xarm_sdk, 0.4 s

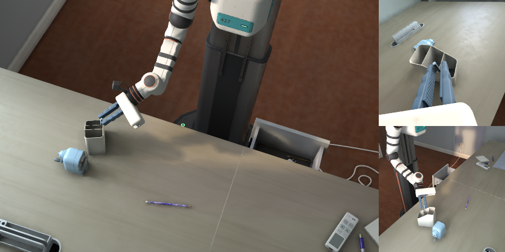R 388 -352 117, 66 -62 -42, -66 -75 7, 16. Camera 1308 163 1689, -53 -12 -84, -32 94 7
arm.set_servo_cartesian([387.9, -352.4, 117.0, 170.7, -64.5, -32.9])
arm.set_gripper_position(143)

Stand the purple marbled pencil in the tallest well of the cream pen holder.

arm.set_servo_cartesian([365.7, -339.5, 141.4, 173.8, -63.6, -36.7])
